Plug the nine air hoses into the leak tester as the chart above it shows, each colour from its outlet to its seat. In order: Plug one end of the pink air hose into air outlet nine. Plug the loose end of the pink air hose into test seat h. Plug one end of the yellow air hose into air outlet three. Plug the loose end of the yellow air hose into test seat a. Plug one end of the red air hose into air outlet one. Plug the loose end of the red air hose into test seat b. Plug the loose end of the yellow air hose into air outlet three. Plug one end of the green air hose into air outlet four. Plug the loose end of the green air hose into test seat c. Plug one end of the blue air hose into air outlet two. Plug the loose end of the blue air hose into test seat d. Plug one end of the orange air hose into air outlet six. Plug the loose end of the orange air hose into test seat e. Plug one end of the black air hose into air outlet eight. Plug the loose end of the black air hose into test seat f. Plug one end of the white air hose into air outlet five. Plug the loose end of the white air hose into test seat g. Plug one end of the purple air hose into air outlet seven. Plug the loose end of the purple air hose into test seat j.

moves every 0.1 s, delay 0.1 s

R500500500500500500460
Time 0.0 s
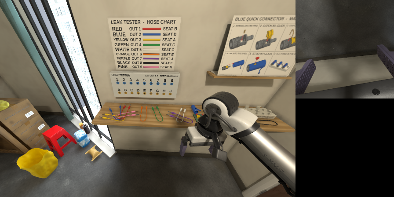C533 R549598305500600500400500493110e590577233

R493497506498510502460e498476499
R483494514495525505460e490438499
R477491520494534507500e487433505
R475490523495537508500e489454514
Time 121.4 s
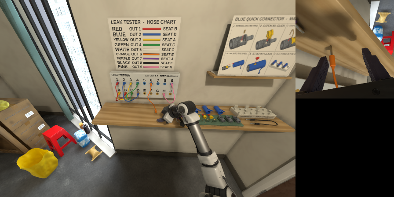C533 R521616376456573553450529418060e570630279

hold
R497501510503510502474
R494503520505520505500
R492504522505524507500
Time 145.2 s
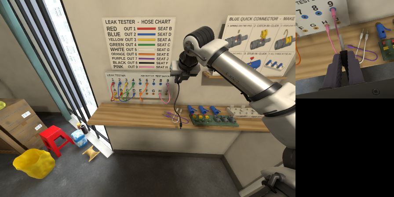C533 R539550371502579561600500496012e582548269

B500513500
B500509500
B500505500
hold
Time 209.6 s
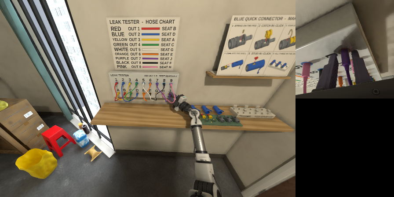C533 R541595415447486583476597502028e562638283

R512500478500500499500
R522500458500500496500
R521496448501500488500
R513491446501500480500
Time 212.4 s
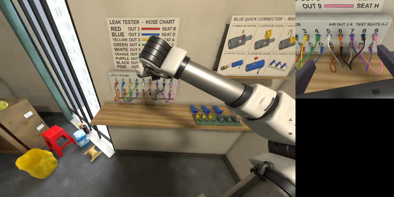C533 R507539368503549587598481508110e577545275

hold
hold
hold
hold
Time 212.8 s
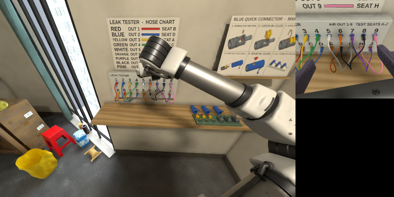C533 R507539368503549587598481508110e577545275

done
